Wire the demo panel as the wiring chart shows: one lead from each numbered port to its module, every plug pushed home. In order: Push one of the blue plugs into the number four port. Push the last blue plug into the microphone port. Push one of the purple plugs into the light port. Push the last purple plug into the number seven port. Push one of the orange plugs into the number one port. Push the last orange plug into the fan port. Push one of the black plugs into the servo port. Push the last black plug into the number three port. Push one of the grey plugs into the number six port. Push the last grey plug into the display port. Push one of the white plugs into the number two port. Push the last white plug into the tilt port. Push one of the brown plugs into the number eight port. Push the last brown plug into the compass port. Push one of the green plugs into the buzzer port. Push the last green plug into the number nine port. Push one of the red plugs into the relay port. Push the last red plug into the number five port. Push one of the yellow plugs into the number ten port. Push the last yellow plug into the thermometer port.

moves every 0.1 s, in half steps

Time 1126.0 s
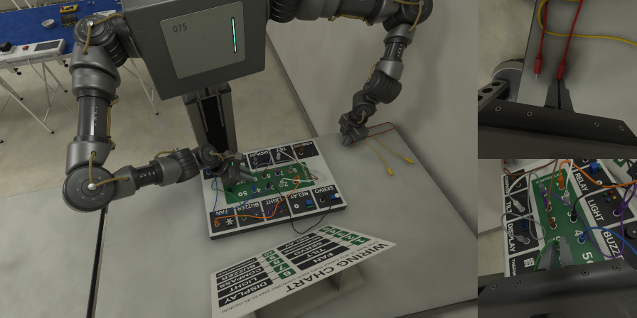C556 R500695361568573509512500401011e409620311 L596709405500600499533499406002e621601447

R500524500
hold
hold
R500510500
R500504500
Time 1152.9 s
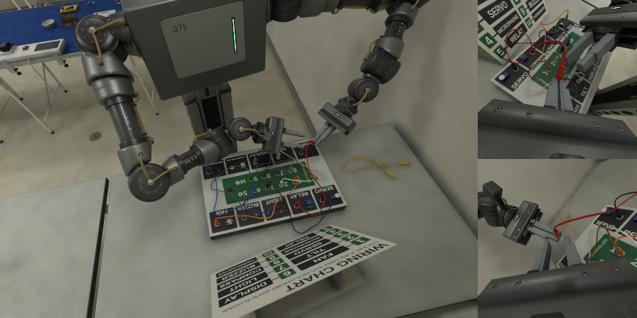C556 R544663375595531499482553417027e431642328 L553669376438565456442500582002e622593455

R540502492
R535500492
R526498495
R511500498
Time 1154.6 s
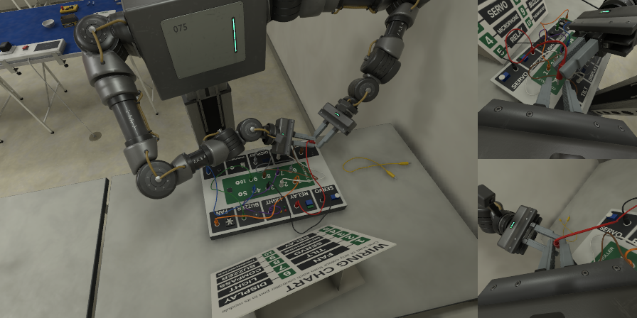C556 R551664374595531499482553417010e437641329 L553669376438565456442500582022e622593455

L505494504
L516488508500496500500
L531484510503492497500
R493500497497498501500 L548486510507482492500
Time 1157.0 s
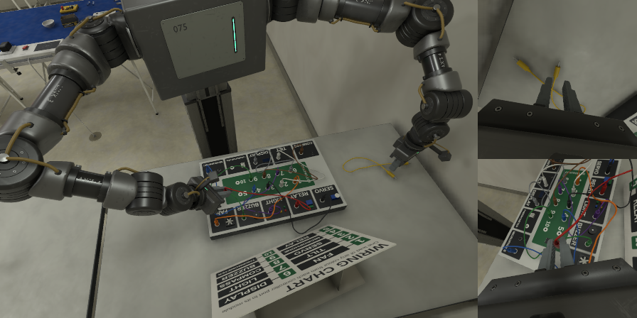C556 R480677338551573546567500426010e393589306 L628696368500600500417500444022e618594419

hold
R514502508 L508510490
R531504519 L516522481
R548508532 L522536472500502500500
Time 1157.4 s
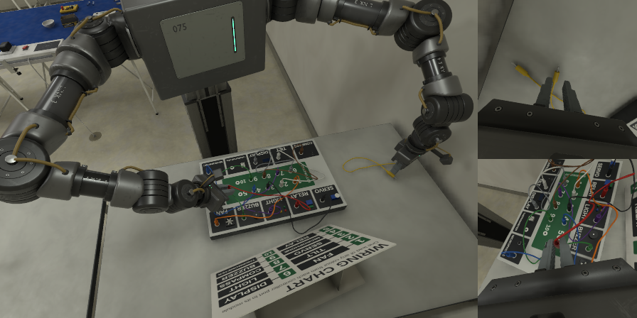C556 R484678341551573546567500426010e396590305 L630699366500600500417500444022e617595417

R558512538 L524544471
R552522533 L516542481501502498500
R536532525 L507536492
R516544513 L501524498
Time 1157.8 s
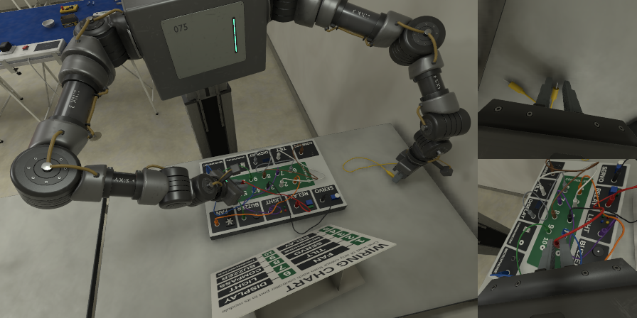C556 R494684347550573546567500426010e407595305 L633708362500600500416500445022e613602409

R505552504 L498512499500500500478
R500546500 L498504499
R497532501
R494516500
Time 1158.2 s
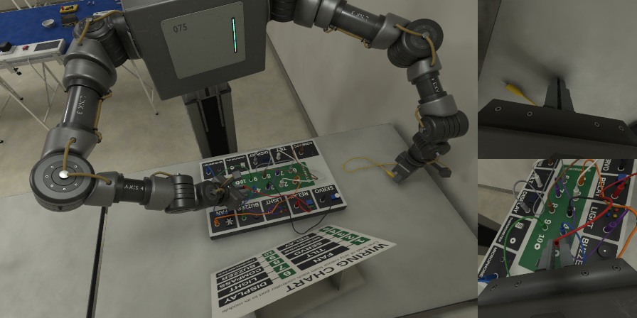C556 R494692347551573546567500426010e409603306 L633709362500600500416500445003e612603408

R487506501
R477500499
R470500499
R474500501
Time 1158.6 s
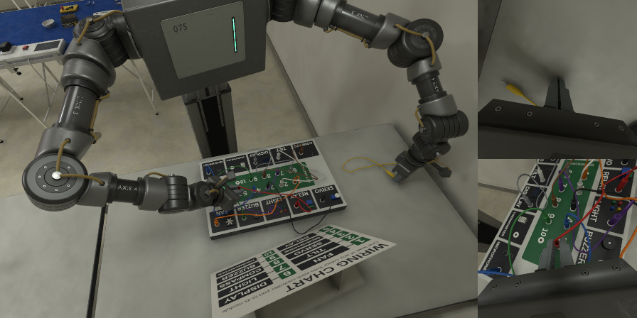C556 R489692347551573546567500426010e405603306 L633709362500600500416500445002e612603408

R483498500
hold
R502496501
R511498500
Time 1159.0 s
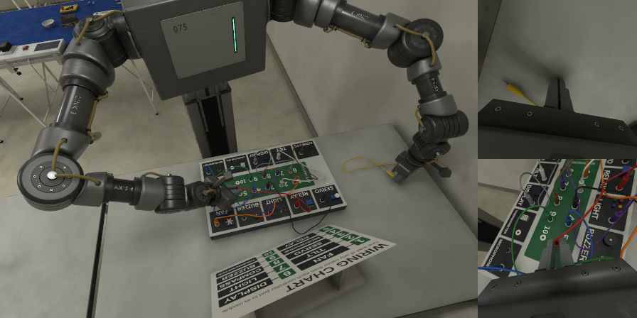C556 R488692347551573546567500426010e403602306 L633709362500600500416500445002e612603408

R515498499
R513500501
hold
hold
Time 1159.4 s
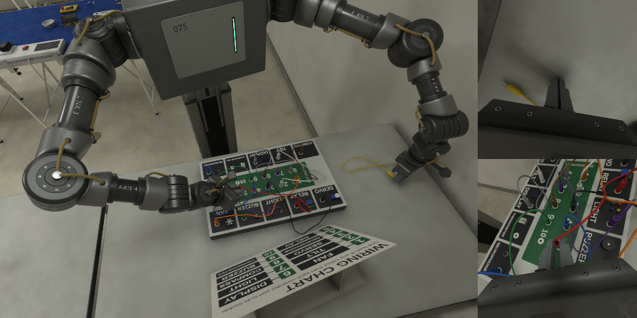C556 R490692347551573546567500426010e405603306 L633709362500600500416500445002e613603408

R500502500
R500508500
R500514500
R500520500e510508502
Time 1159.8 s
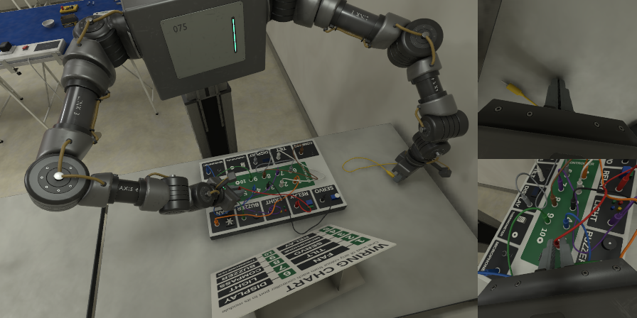C556 R490693347551573546567500426010e405603306 L633709362500600500416500445002e612603408

R500526500
R502524501
R502524501
R502518501
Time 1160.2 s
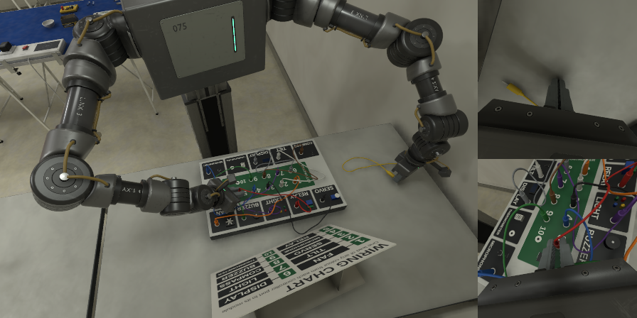C556 R490696347551573546567500426010e406605307 L633709362500600500416500445002e612603408

hold
R500510500
R500504500
hold
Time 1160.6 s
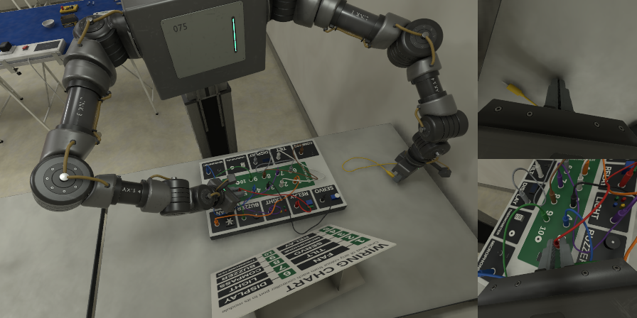C556 R490696347551573546567500426010e406605307 L633709362500600500416500445002e612603408

R500502500
hold
L500500500
hold
R500502500500500500516
hold
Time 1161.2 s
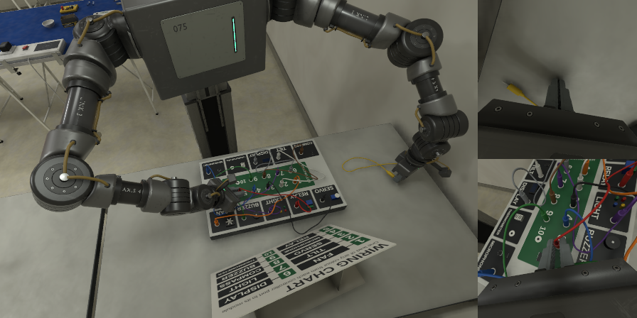C556 R490696347551573546567500426016e406605307 L633709362500600500416500445002e612603408

hold
hold
R498498499 L500496500
R495492496 L500488500
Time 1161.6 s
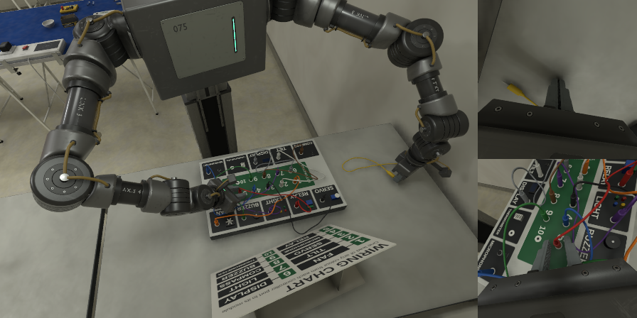C556 R490696347551573546567500426026e406605307 L633708362500600500416500445002e613603408

R487480489497500503500 L491474501502496501500
R478464481493500508500 L478458500506490502500
R470444473489500513500 L459440501510480506500
R462422466483498517500 L438426499515472512500
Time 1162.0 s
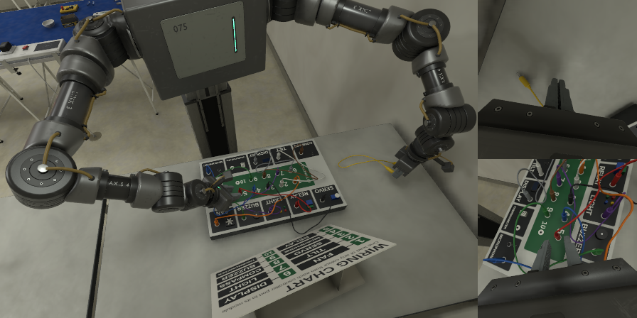C556 R485687342546579541567500426026e403596305 L627698362497600505423501437002e614598409

R464406467481496516500 L421418499517464517500e499454485
R470394471485492511500 L406414500520458521500e496448481
R492396482492488499500 L397418501520454525500e496448481
R521406495500484483500 L390430500521452530500e497456486
